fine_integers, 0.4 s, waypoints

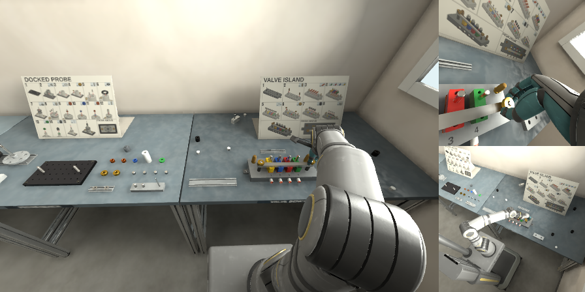R 415 -211 83, 0 1 -100, 64 -77 -1, 18, tips 12 24 104, 18 54 106, 3 54 105. Base. Camera 22 156 552, 72 -2 -70, -3 -100 0
41470,-21122,8323,-29420,-10705,-75,1757,1213,2357,10409,1815,5354,10612,271,5395,10492,0,0,0

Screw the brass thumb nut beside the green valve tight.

41420,-21333,8396,-31181,3955,-23,310,1511,3146,10211,1714,4273,10286,371,4788,10391,-8,4,2
